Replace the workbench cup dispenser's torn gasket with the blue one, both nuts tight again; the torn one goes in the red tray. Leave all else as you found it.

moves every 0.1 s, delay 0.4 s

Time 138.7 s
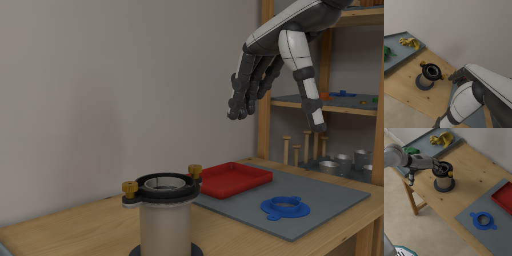C510 R531521415502600500431501572136t521485675i530648677m506649678r482650673l460647646e613476303

hold
R501497500
R501491500e500492500
R500483500e500483500
R500477500e500478500
R501475500e499478501
R501475500e499479501
R500478500e500479500
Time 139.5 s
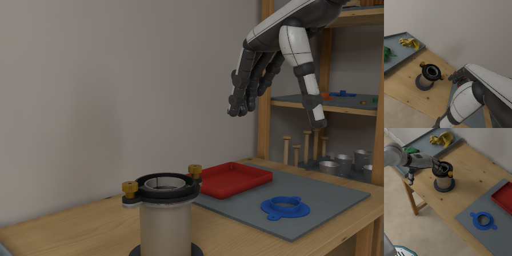C510 R531518415502600500431501572136t521485675i530648677m506649678r482650673l460647646e613475303

R500480500e500479500
R501479500e500479500
R501479500e500480500
R501481500e500480500
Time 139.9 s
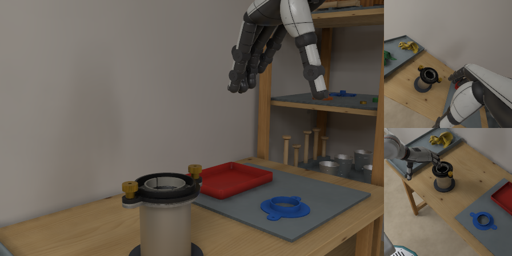C510 R531507415502600500431501572136t521485675i530648677m506649678r482650673l460647646e613465303

R500485500e501480499
R500492500e501486499
hold
hold
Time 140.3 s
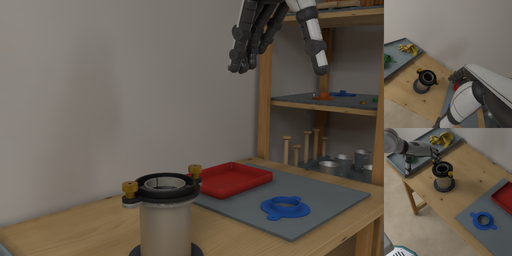C510 R531498415502600500431501572136t521485675i530648677m506649678r482650673l460647646e613456303

R501499500
hold
hold
B505496500
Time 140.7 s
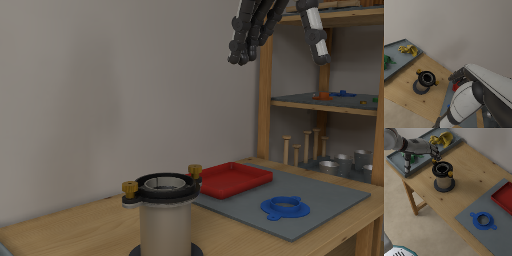C510 R531496415502600500431502572136t521485675i530648677m506649678r482650673l460647646e613450303

B515487500
B527476500
B536468500
B540466501
B538468501
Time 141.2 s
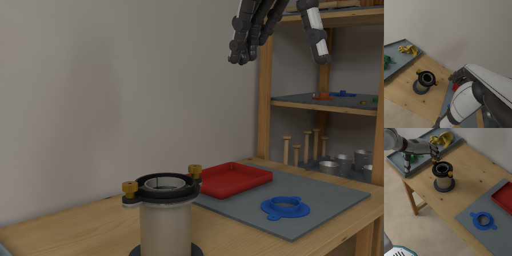C510 R531495415502600500431501572136t521485675i530648677m506649678r482650673l460647646e613451304

B532472500
B521481500
B510492500
hold
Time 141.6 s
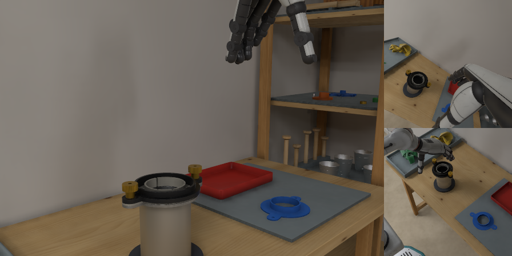C510 R531496434502600500431501572136t521485675i530648677m506649678r482650673l460647646e613451322

hold
hold
hold
hold
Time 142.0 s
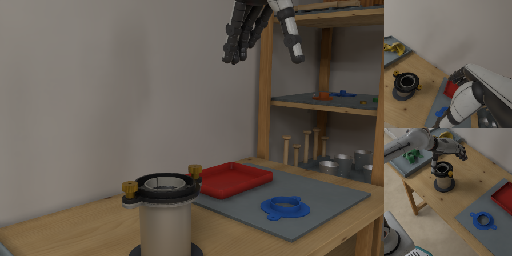C510 R531496448502600499431502572136t521485675i530648677m506649678r482650673l460647646e613451336

Rr500498500
Ri502500500m501500500r500472500l501489505
Ri503500500m502500500r501427480l505450508
Ri503500500m503500500r503415438l510415480
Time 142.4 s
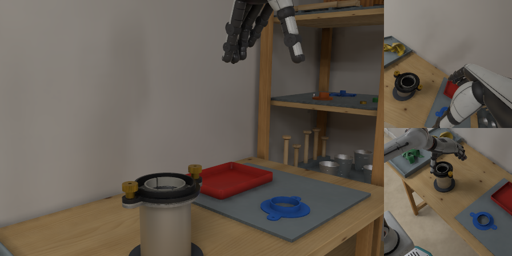C510 R531496447502600500431501572136t521485675i530648677m506649678r482650673l460647646e613451335

Rr503448427l509427438
Rr502485454l505468436
Rl500497468
Rr501500497l500502490
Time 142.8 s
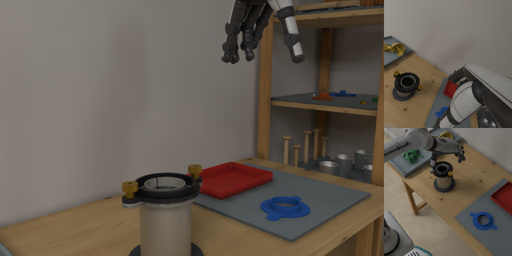C510 R531496447502600500431501572136t521484675i532648677m507649678r482609670l462626654e613451335

R499500500500501500500r500500497l500501496
R494499501500506500500r500500497
R487499501500512500500t500503501i500494501m500497500r500501497
R481500501500518500500t500505501i500493501m500495500
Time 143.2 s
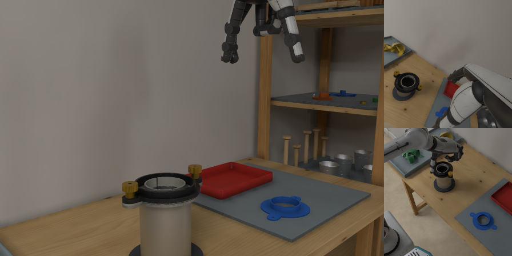C510 R531495447502600500431501572136t521484675i533648677m509649678r486556599l470554589e613451335

R477501501500522500500t500507501i500493500m500493500
R473500501500525500500t500510501i500495500m500490500r500500499
R470500501501528500500i500494500m500488500
R469504501501531500500t500510500i500490500m500488500
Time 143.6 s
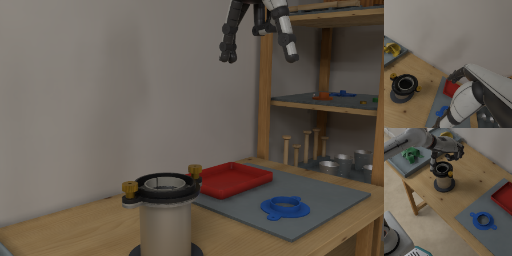C510 R529495447502600500438502578136t521485675i533646678m509648678r486557595l469555585e613450337

R471509501501533500500t500510500i500488500m500488500l501500500
R473515502500534499500t500510500i500488500m500488500
R476520502500535499500t500510500i500488500m500488500
R481527501500535499500t500510500i500488500m500488500
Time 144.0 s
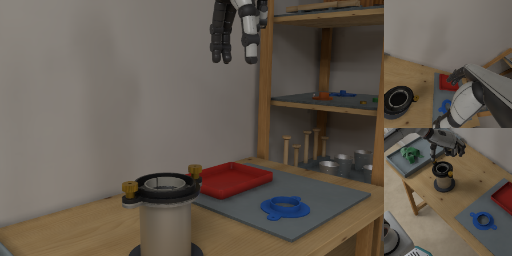C510 R519495447501600499471501596119t522496677i533637678m509636678r486557594l469555585e609449346

R484532500500535499500t500509500i500488500m500489500
R488538500499535499500t500509500i500488500m500488500
R491542501499535499500t500509500i500489500m500494500
R495545501499534499500t500510500i500488500m500492500
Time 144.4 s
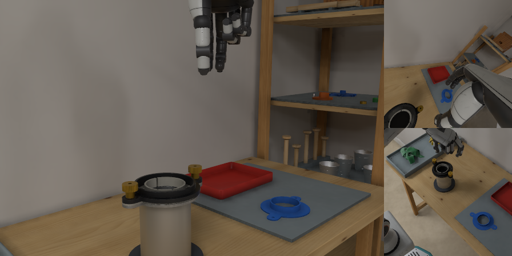C510 R509501447500600500523500597090t522509677i533621678m509620678r486557594l470555585e592449358

R498547500499532498500t500510500i500495500m500495500
R500543500499528499500t500511500i500496500m500495500
R501538500499525499500t500505500m500495500
R502531500499521499500t500505500
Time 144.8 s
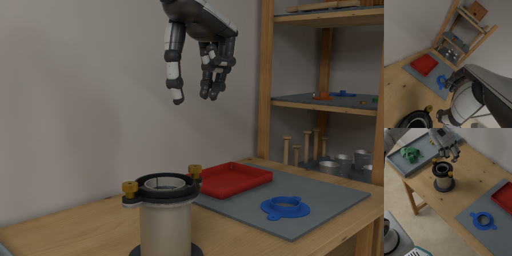C510 R505516445501600501569499572063t522521677i533605678m509606678r486557594l470555585e571455368

R502526500499516500500t500504499i500498500m500498500l500500499
R502519500499512500500t500512498i500494499m500496499r500500497l500501497
R502512500499508500500t499501500i501500500m500499500r499500500l501500500
R502505500499504501500i500502500m500501500r500500501l500500501
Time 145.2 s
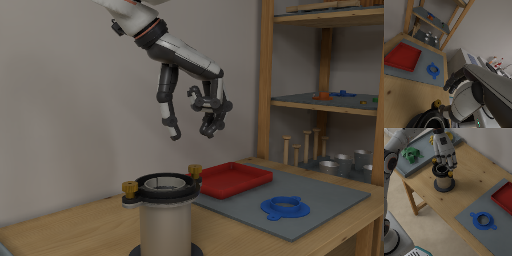C510 R504534443502600501593498536044t522533677i533597678m509599678r486557594l470555585e557465377

hold
Ri500501500m500501500
hold
hold
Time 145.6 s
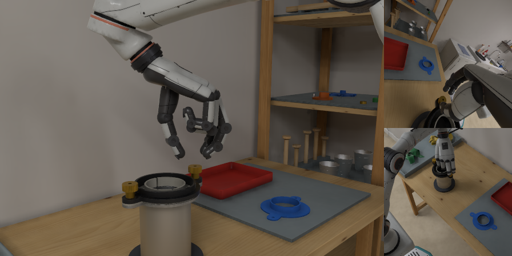C510 R503543442503600499598497517032t522541676i534594678m509595677r486557592l470556583e552470382

hold
R502499499
hold
R502498499
hold
R502499500
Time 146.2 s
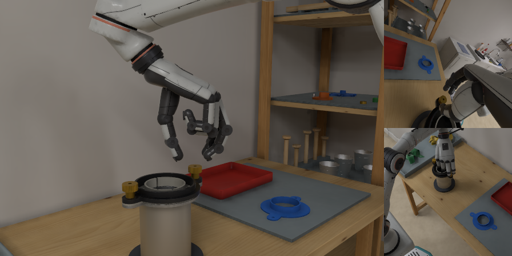C510 R504544442502600499599498516039t521536677i534597678m509597678r486557594l469556585e553470382

hold
R502502499
R503506498
R504510497
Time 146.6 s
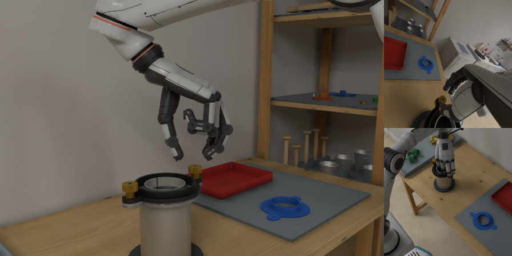C510 R504544442502600499599498516039t521536677i534597678m509597678r486557594l469556585e553469382

R503511498
R502509499t500502500
R502507500t501508498i500497499m500497499r500500498l501500499
R502504500t500502500i500498500m500498500r499500500l501500500
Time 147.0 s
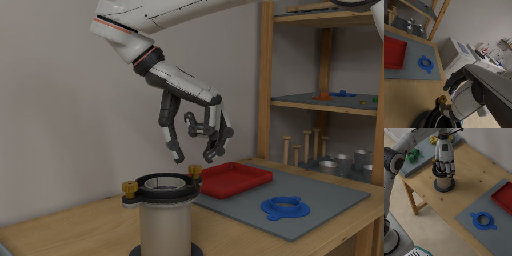C510 R504546442502600499599498516039t521536677i534597678m509597678r486557594l469556585e553469382

Rt500505499m500498500r500500499
Rt501511497i499495499m500496498r500501497l500500497
Rt500501500i500497500m500497500r500500501l500500501
Rt500496501i500497500m500497501l500500501
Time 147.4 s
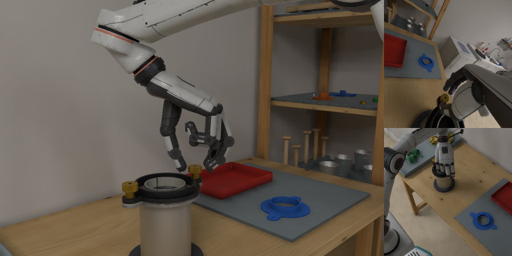C510 R505550441503600499599498516033t522541676i534595677m509595677r486557593l470556584e553469382

Ri500498501
Ri500497501m500496501
Ri500496500m500495500
Rt500499500i500494500m500495500
